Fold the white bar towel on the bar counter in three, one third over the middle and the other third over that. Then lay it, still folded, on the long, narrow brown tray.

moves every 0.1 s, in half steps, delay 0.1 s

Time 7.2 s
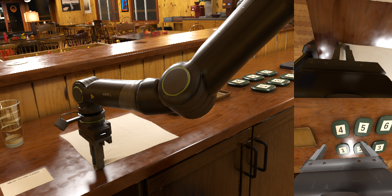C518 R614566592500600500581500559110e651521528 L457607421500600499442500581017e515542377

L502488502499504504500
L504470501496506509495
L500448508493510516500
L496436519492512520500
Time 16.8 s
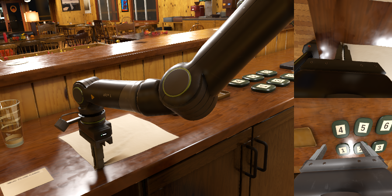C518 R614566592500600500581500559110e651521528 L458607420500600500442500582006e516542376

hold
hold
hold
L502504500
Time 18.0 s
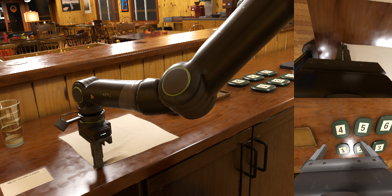C518 R614566592500600500581500559110e651521528 L457607421500600500442500581002e516542377

hold
L502488502499504504500
L501470506494508511500
L495448515492512518500
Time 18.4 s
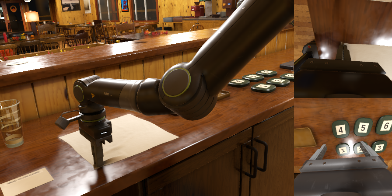C518 R614566592500600500581500559110e651521528 L457604422496600498444499583002e516543376

L492434528489514525500
L483438543488516527500
L475450553488516527500
L464466559488516527500
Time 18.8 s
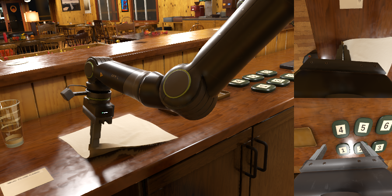C518 R614566591500600500581500559110e651521528 L453592430477597491454497589002e517543382

L457482558488516527500
L452504553486518528500
L451522546486518530500
L456538532488516529500
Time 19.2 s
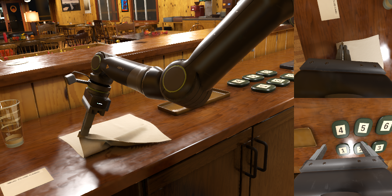C518 R614566592500600500581500559110e651521528 L442592442456589486467499594002e518544397

L462550521491516524500
L475548507493510516500
L487536499497504507500
L497520497
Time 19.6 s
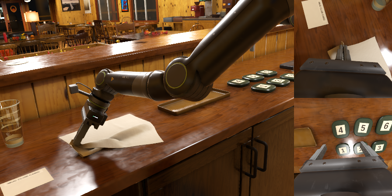C518 R614566592500600500581500559110e651521528 L436602445445582485474500596002e520543405

hold
hold
L503498497500500500524
hold
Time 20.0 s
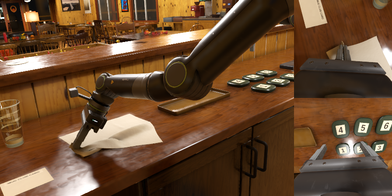C518 R614566592500600500581500559110e651521528 L435603445445582485474500597002e520543405

hold
hold
hold
hold
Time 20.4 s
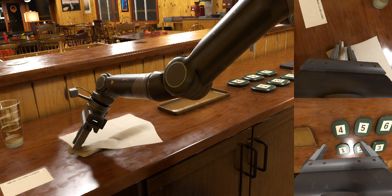C518 R614566592500600500581500559110e651521528 L435603445445582485474500597026e520543405

hold
L495498507505500503500
L486496519510500506500
L477486534510500506500
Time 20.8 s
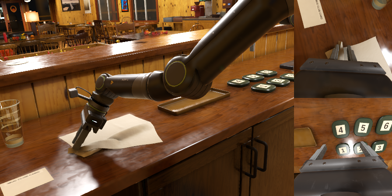C518 R614566592500600500581500559110e651521528 L434603448443581488474496596026e520542407

L478474540507500503500
L512456528500500490500
L557448510493502477500
L591458497496504470500
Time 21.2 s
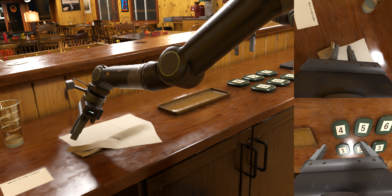C518 R613567592500600500581500559110e651521528 L436595454449585488474498597026e518539410

L609474495503502469500
L618490495507502468500
L620500496507502468500
L618506499505502468500
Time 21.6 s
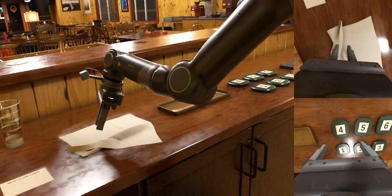C518 R614566592500600500581500559110e651521528 L460592454469595493476500597026e523548401

L619510501507502468500
L622510498507502468500
L620510496508502470500
L606522497507502474500
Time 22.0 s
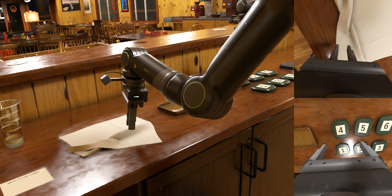C518 R614566592500600500581500559110e651521528 L485594454491600499478499598026e531554395

L587538497504500481500
L561552497502500489500
L534554499
L516540499
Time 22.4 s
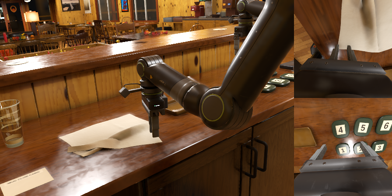C518 R614566592500600500581500559110e651521528 L499604454499600500478500598026e540560393

L506522499
L501508496
L501504496
hold
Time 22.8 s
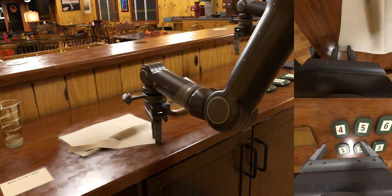C518 R614566592500600500581500559110e651521528 L500606454499600501478499598026e541560393

hold
L502504498500500498490
L500504498500500498490
L500504500500500500490
